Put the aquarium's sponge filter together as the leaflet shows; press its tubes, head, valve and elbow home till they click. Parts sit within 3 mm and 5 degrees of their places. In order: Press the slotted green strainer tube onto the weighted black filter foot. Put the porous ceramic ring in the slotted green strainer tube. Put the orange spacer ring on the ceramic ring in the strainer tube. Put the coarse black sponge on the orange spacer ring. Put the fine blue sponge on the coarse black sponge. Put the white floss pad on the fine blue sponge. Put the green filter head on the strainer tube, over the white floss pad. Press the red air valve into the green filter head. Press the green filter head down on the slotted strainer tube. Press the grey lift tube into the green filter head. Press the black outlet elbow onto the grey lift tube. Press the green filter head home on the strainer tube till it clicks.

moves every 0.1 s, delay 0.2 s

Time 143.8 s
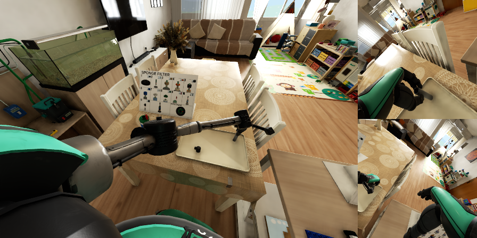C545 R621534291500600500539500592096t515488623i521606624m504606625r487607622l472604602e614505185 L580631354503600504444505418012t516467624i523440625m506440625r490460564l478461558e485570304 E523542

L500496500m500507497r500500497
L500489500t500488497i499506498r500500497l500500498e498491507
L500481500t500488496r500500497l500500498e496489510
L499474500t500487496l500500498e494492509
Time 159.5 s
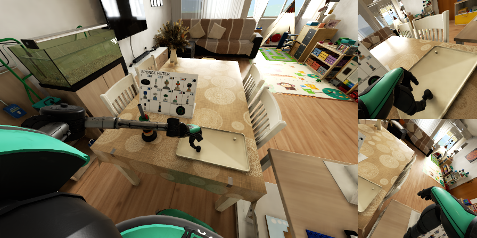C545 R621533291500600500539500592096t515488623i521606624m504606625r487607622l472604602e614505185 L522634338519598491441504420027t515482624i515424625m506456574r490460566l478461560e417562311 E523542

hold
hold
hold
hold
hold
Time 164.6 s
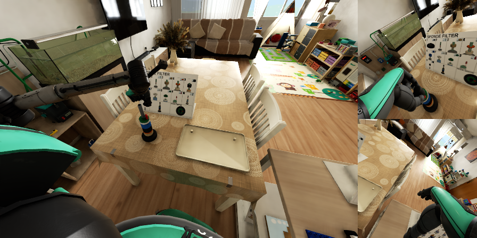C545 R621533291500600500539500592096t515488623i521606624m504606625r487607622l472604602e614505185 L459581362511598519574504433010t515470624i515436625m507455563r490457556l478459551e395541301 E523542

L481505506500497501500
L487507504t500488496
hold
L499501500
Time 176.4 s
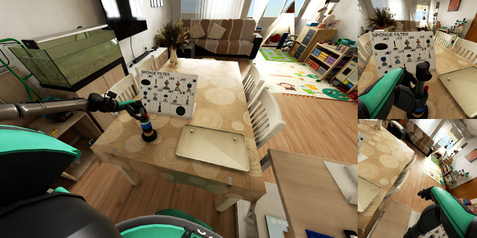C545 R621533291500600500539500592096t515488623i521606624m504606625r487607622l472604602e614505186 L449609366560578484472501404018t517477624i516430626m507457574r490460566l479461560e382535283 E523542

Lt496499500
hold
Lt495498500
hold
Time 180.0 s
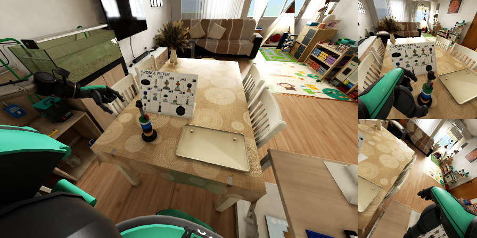C545 R621533291500600500539500592096t515488623i521606624m504606625r487607622l472604602e614505185 L427582356559579484472501404046t515495624i515411625m507457574r490460566l479461560e376527260 E523542

hold
hold
hold
hold
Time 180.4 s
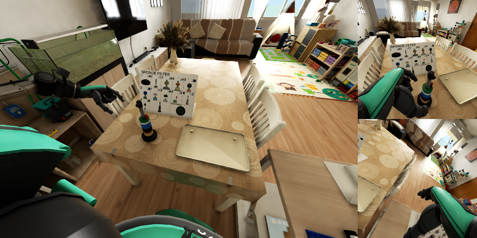C545 R621533291500600500539500592096t515488623i521606624m504606625r487607622l472604602e614505185 L427582356559579484472501404047t515495624i515410625m507457574r490460566l479461560e376527260 E523542

hold
hold
hold
hold
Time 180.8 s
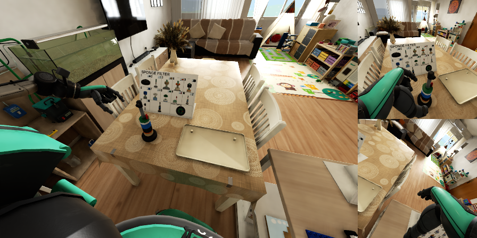C545 R621533291500600500539500592096t515488623i521606624m504606625r487607622l472604602e614505185 L427582356559579484472501404047t515495624i515410625m507457574r490460566l479461560e376527260 E523542

done
